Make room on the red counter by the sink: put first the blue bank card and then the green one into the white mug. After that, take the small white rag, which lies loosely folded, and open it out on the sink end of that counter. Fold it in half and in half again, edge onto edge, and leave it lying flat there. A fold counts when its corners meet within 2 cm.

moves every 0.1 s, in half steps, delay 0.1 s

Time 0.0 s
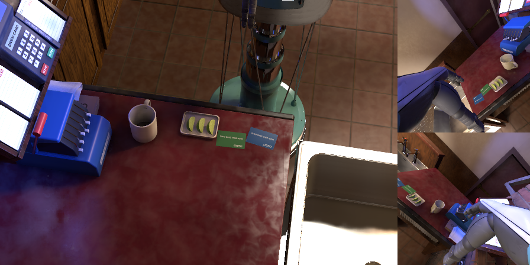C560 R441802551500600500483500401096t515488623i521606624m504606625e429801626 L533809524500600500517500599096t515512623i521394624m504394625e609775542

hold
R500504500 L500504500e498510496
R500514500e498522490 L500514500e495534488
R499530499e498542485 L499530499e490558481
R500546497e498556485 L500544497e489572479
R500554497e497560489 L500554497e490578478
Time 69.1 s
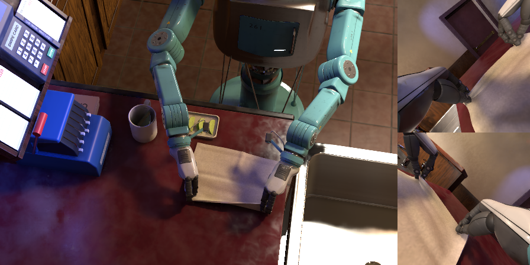C560 R495896429508589455516455412000t512549623i521544623m504558625e474876542 L546895419480589460539545580000t515457626i523447626m504450626e603876519

hold
hold
Rt507528485i497483491m501489495 L502500499t505464482i496525488m501512493
R498500499t505510495i500500499m500496498 Lt502483492i498509496m500501496
Rt503488500i500514502m500504500 L501500498t501506499i499494499m500488500
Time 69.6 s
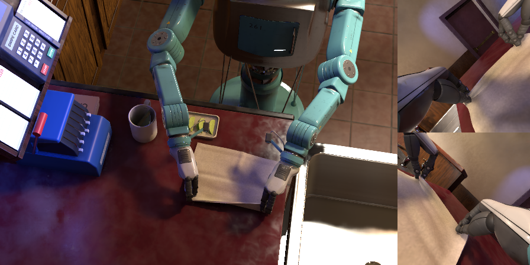C560 R495896429508589455516454412000t512549623i521545624m504558625e474876542 L547895419480589459539545580000t515457626i522447626m504450626e603876519

Rt503485501i500518502m500507500 Lt500514499i499488500m501484500
Rt504479501i500515502m501507501 Lt501516499i499484500m501486500
Rt504478501i500513501m501505500 Li499489499m500493500
Rt501490501m500501501 Lt500505500i500497499m500499500
Rt499497501 Li500502499m500501500
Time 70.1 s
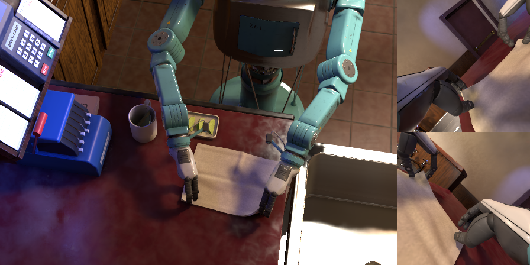C560 R495896429508589455516454412021t516529624i521563626m504566625e474876542 L547895419480589459539545580025t515473624i521432626m504433625e602875519

Rt499500501m500499500 Lt500499500
R501500498
R501500496 L499498498
R501498496 L499498496
R499498496
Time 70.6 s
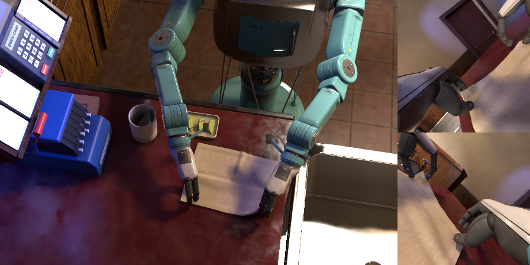C560 R495896429508589455516455412022t515528624i521565625m504565625e475875542 L547895419480589460539545580023t515472624i521435625m504434625e602875519

R497498497 L499500498
R499498496 L501500496
L499498496
R502478506502502499500t500498500i500502500m500502500 L500480506502500499500t500502500i500498500m500498500
R504442520506504500500 L504446522505498496500
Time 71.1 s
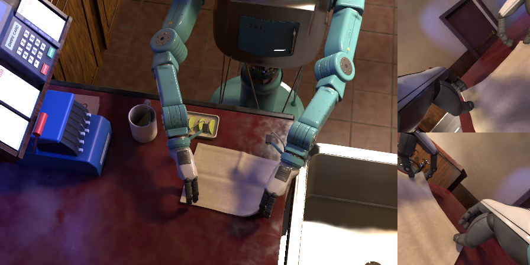C560 R494895428508589455516455412022t515528624i521565625m504565625e476875541 L546894418480589460539545581023t515472624i521435625m504434625e600873519

R511430545515508500500 L513436544513496494500
R518452576525514501500e452462521 L519456570522494491500
R519486590532520501500 L522486581530494489500
R517506591534522502500 L520506582531494486500e538498493
R518516589536522502500 L518516580533494486500
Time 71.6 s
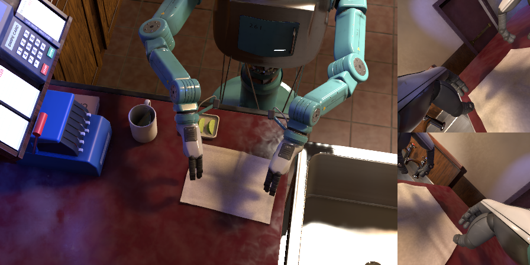C560 R498885445503596471505471404026t515526624i521567625m504567625e467867545 L551884433488596474538528588026t515474624i521433625m504432625e609873517

R518522589538520501500 L518522580533492486500
R516524581534518500500 L514524575532492488500
R514522567527516500500 L512522561526494490500
R509514545519510501500 L508516539519498492500
L503508518
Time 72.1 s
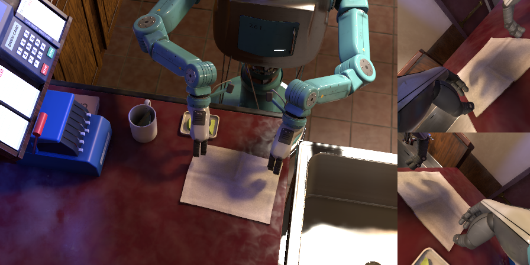C560 R502890466500600497489497401026t515526624i521567625m504567625e463865547 L555890452499600498534502594026t515474624i521433625m504432625e615874517

R501502504
R500502500502500499500
hold
R500504500 L500504500
R503522503500506500500 L500522500500498500500
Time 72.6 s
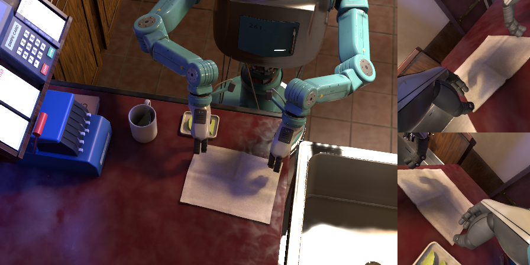C560 R502890467500600500488500401026t515526624i521567625m504567625e463865547 L555890454500600500534499594026t515474624i521433625m504432625e615874517

R504542505500510500500e494514502 L502542501500496500500
R501546504500508500500 L502546501
R500534500500504500500 L500534500
R500518500 L498518501
R501510502 L500508500
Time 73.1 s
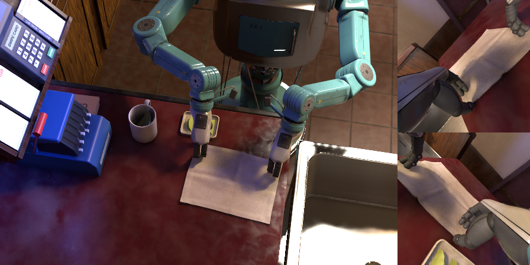C560 R502898468500600500483500402026t515526624i521567625m504567625e462868548 L555898454500600500532500595026t515474624i521433625m504433625e616879517

hold
Rt500503500i500498500m500498500 Lt500498500i500501500m500502500
Rt500506500i500496500m500496500 Lt500495500i500503500m500504500
hold
Rt500505500i500496500m500496501 Lt500496500i500503500m500504500
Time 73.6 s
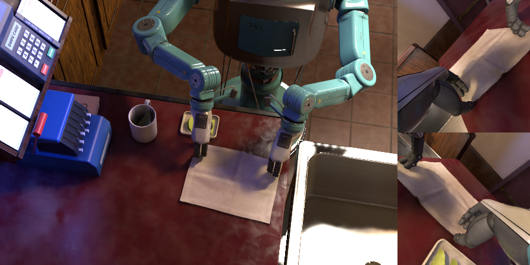C560 R503898468500600499483499402020t515529624i521565625m504564625e462869548 L555898454500600500533500595021t515471624i521434625m504435625e617879517

R500508500t500504500i500496500m500496501 Lt500496500i500503500m500504500
Rt500504500i500496500
Rt500504500i500496500m500496500 Lt500496500i500503500m500504500
Rt500505500i500496500m500496500 Lt500496500i500503501m500504501
Rt500505500i500496500m500496500 Lt500496500
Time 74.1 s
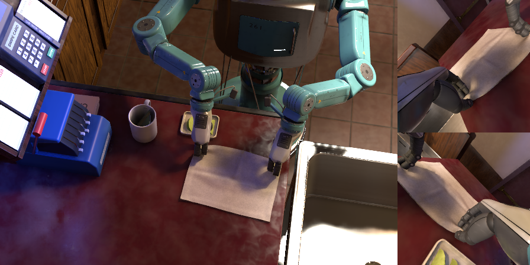C560 R503898468500600499483499402009t515535625i521559625m504558625e462869548 L555898454500600500533500595011t515466624i521439625m504441625e617879517

Rt500505500i500496501m500496501 Lt500496500i500503500m500504500
Rt500506499i500496500m500496500 Lt500496500i500505500m500505500
Rt500507499i500495500m500496500 Lt500496500i500505500m500505500
Rt500508499i500494499m500495500 Lt500495500i500505500m500504500
Rt500504500i500496500 Lt500494500i500506500m500505500
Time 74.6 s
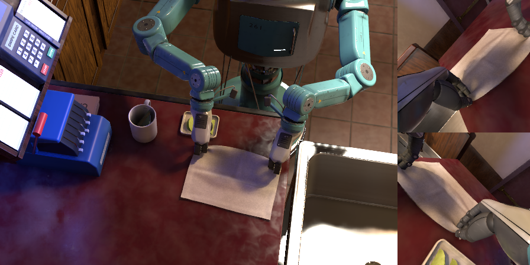C560 R503898468500600499483499402001t515538625i521555626m504554625e462868548 L555898454500600500533500595003t515463625i521444626m504447625e616879517

Rt500503499i500499499m500495500 Lt500492500i500506500m500505500
Rt500512496i499492497m500497498 Lt500497499i500507499m500506500
Rt502526489i498484493m500492495 Lt500488496i500508497m500504498
Rt504538481i497476488m500489493 Lt502473490i498516493m500509495
Rt505540479i498474487m501487493 Lt504460482i497523489m501512493
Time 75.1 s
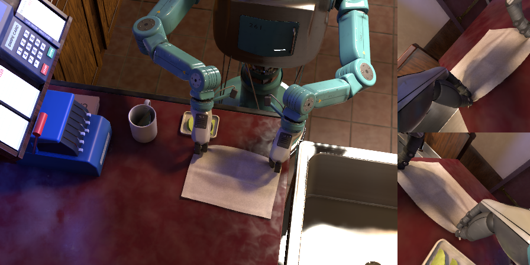C560 R503898468500600499483499401000t515539625i520553626m504551625e462868548 L555898454500600500533500595000t515464626i522449626m504450626e616879517

Lt505457478i497526486m501513492
Rm503490495
Lm503512493
hold
Rt505540479
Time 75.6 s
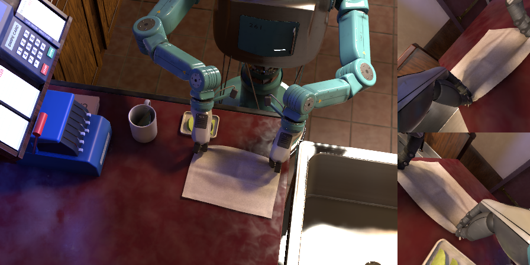C560 R503898468500600500483500401000t515539625i521552626m502549624e462868548 L555898454500600500532500595000t516461626i522449626m504451625e616879517

hold
hold
hold
hold
hold
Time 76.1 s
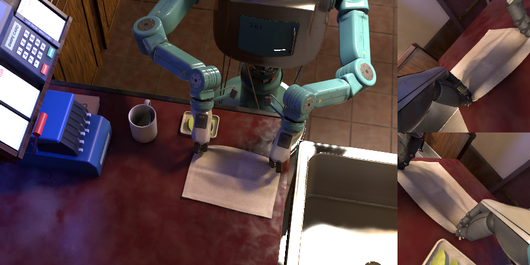C560 R503898468500600500483500401000t515540625i521552626m502549624e462868548 L555898454500600500532500595000t516461626i522449626m503452625e616879517

hold
R498508499
R498498499 L500498500
R498486499 L501486502
R500476500i498474487 L501476502
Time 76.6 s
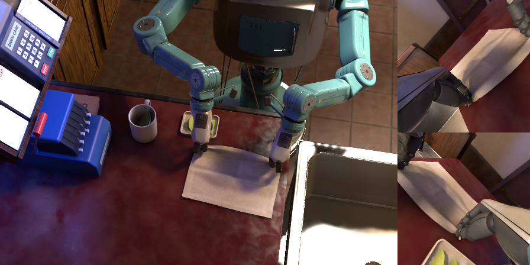C560 R502897468500600500483500402000t515540625i521552626m502549624e462868548 L555897454500600500532500595000t516461626i522449626m503452625e616879517

R501472502 L501472502
R501482502 L501482502
R499494498
Rt505540479
hold
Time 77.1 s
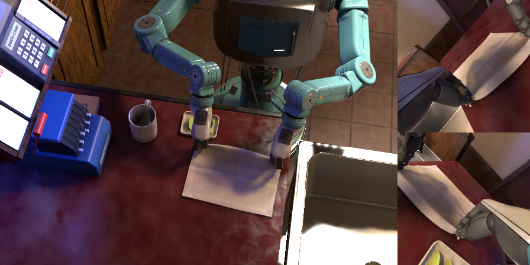C560 R503893468500600500483500401000t515540625i521552626m502549624e463866547 L555893454500600501532499595000t516461626i522449626m503452625e616876517

hold
R498478507m503490494 L500478515
R497458511 L500458529500498500500
R497452518500496500500 L501450539500496500500
R497458520500490500500 L502458541500492500500
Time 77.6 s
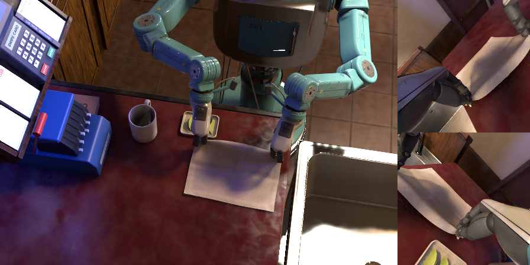C560 R502887470500600500483500401000t515540625i521552626m503549625e463864548 L555888458500600500532500595000t516461626i522449626m503452625e616875517

R497464520500488500500 L502464541500488500500
R499468519500488500500 L504468541500488500500
R500480513 L504480526502492499500i496526487
R499492504 L501492510
hold
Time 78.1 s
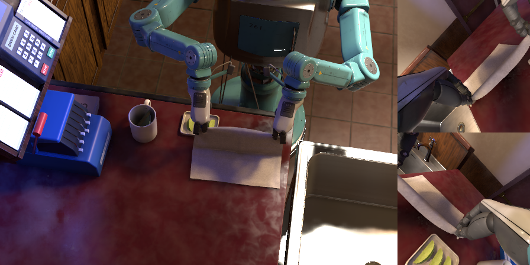C560 R502880474500600500491500400000t515540625i521552626m503549625e461861549 L556880467500600500524500597000t516461626i522449626m503452625e617872517

Lt504458479
hold
hold
hold
R498504488500498500500 L498504488498500501500e508488500
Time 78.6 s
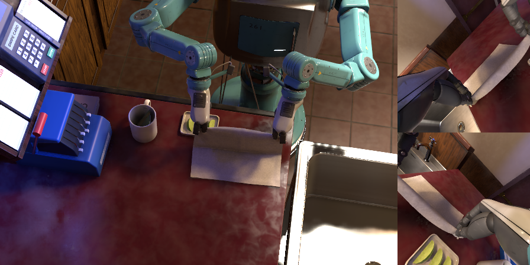C560 R502880474500600500491500400000t515540625i521552626m503549625e461861549 L556880467500600501524499597000t516462626i522449626m503452625e617871517

R499508475498498501500e509498495 L499508475e511482501
R497516461496498501500e514500492 L499514463496498501500e502488499
R495520456496498499500 L495522456496498501500e492500500
R495528454496498499500 L495528454494498502500
R495532456494498500500 L495532456494498502500
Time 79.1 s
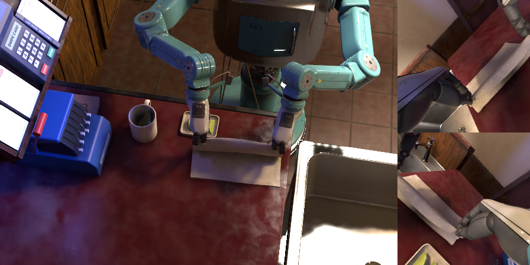C560 R501883465500600498493498400000t515540625i521552626m503549625e463861548 L555883459500600498523502597000t516461626i522449626m503452625e617869517

R498536457494498502500 L498536459494498502500
R496536459494498502500 L497536461494498502500
R498536465 L497534468494498500500
R496532474494500500500 L496530474
R499524482494498500500 L499524482496498501500
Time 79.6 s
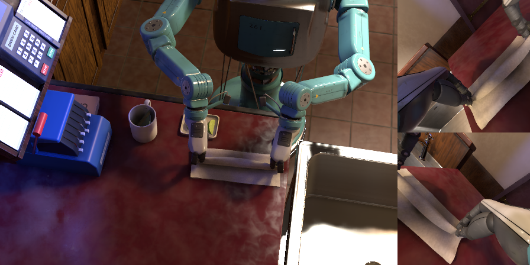C560 R500892455500600494494494400000t515540625i521552626m503549625e469865544 L554892449499600494521506598000t515461626i522449626m503452625e614873517

R498518486 L500518487
L500510494496500501500
R499504498
hold
hold
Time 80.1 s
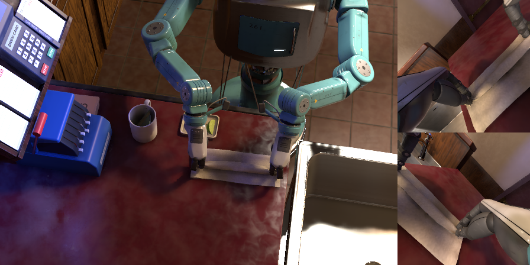C560 R500895453500600492495492400000t515540625i521552626m503549625e469868544 L554895447498600492521509597000t515461626i522449626m503452625e614875517

L499502498
hold
hold
hold
Rt504536483i498478489m502492495 Lt504462482i497522489m502509495
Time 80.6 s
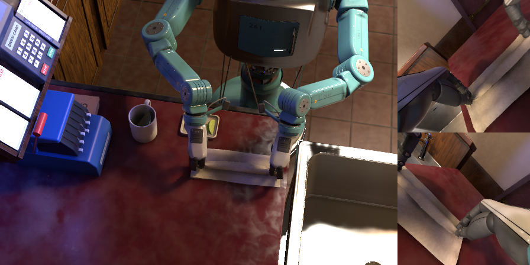C560 R500895453500600492495492400000t515540625i521552626m503549625e469868544 L554895446498600492520508598000t515461626i522449626m503452625e614875517

R499500498t502518492i499493496m501502498 Lt502481492i498507496m501498498
Rt500496498i500510500m501513500 Lt500503497i499491499m501486500
Rt499487499i500513499m500516500 Lt500512499i500490499m502483501
Rt500484499i500514499m500516501 Lt500514499i500485499m502483501
Rt500487500m500509501 Lt500513500m501491501
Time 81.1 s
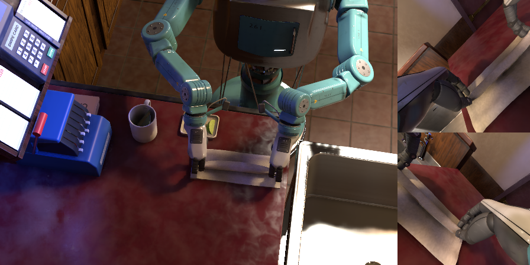C560 R500895452500600492495492400012t515535624i521561625m504562624e469868544 L554895446498600492521508598011t515466624i521441625m503438625e614875517

Rt500495500i500503500m500502501 Lt500505500i500494500m501497500
Lt500501500m500501500
Rt500501500 L501500498t500499500i500501500
R499500498t500501500
L499498498t500499500
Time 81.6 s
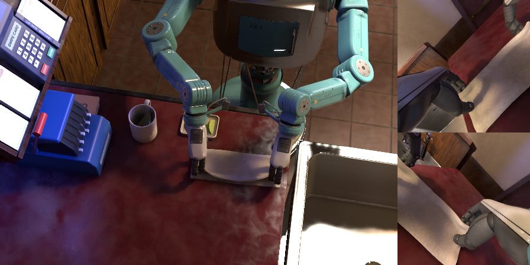C560 R500895452500600492495492400025t515526624i521567625m504567626e469868544 L554895446498600492520508598025t515474624i521433625m504433625e614875517

R501498496 L498498499t500497499m500501499
L499498496t501493499i500503500m500503499
R499498496 Lt501491498i500504499
R499500496 L499498498t500502501i500500501m500499501
L499498498m500498501
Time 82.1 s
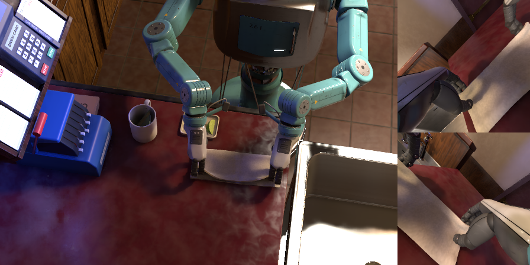C560 R500895451500600492495492400025t515527624i521567625m504566626e470867543 L554895446498600492521508598016t516467623i521436624m504436625e613874517

R501488496 L498488494i500498501
R499470490 L499470490
R498452492498494501500t500494500i500506500m500506499 L508448493
R501444502497482503500 L528432504
R500452508494472508500i500505500m500505500 L534438511
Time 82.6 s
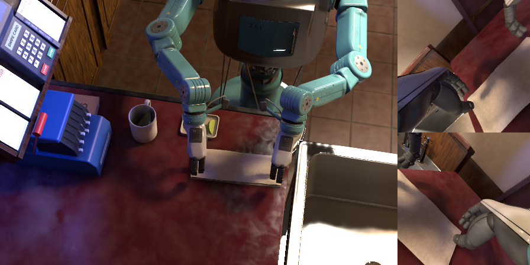C560 R500888450500600491498491400029t515525624i521569625m504569625e473864543 L555887444498600492521508598024t515473625i521434626m504434625e611870517

R500472508494466508500 L528460510
R501492504494464508500 L519484509
R501502504494462508500 L519490509
R502502506494462508500 L522492510
R500502506494462508500 L522492512
